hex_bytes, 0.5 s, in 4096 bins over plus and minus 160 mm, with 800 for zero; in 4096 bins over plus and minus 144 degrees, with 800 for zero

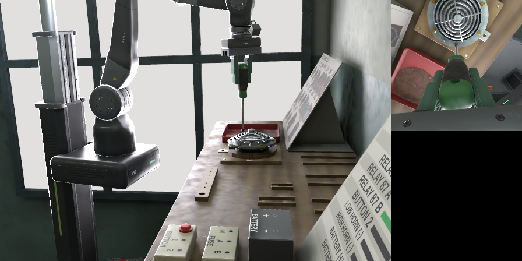R 131 157 1298, 0 100 0, -90 0 -44, 31. Base. Camera 378, -1 23 97, 100 4 0

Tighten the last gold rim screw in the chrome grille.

80D7E38027FF802B4FCE0800800800
